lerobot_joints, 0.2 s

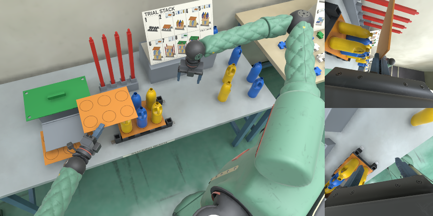R joints 99 65 -103 130 -91 83 117, 587 -285 985, 1 1 -100, -80 -60 -1, 90. L joints 88 68 -116 117 39 29 123, 684 198 977, 34 -94 0, 0 0 100, 2. Torso joints 671. Base. Camera 149 414 1997, 34 -40 -85, -71 -70 4
{"right_j1.pos": 98.8, "right_j2.pos": 65.2, "right_j3.pos": -103.2, "right_j4.pos": 129.8, "right_j5.pos": -91.0, "right_j6.pos": 83.1, "right_j7.pos": 117.2, "right_grip.pos": 82, "left_j1.pos": 87.5, "left_j2.pos": 67.9, "left_j3.pos": -115.7, "left_j4.pos": 117.5, "left_j5.pos": 38.5, "left_j6.pos": 29.1, "left_j7.pos": 122.8, "left_grip.pos": 2, "t1.pos": 671.5, "forward.pos": 0.0, "left.pos": 0.0, "turn_left.pos": 0.0}

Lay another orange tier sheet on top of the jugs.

{"right_j1.pos": 98.0, "right_j2.pos": 73.2, "right_j3.pos": -103.2, "right_j4.pos": 132.8, "right_j5.pos": -92.4, "right_j6.pos": 84.3, "right_j7.pos": 124.7, "right_grip.pos": 82, "left_j1.pos": 80.3, "left_j2.pos": 64.8, "left_j3.pos": -108.2, "left_j4.pos": 121.3, "left_j5.pos": 46.4, "left_j6.pos": 22.4, "left_j7.pos": 113.0, "left_grip.pos": 0, "t1.pos": 671.4, "forward.pos": 0.0, "left.pos": 0.0, "turn_left.pos": 0.0}
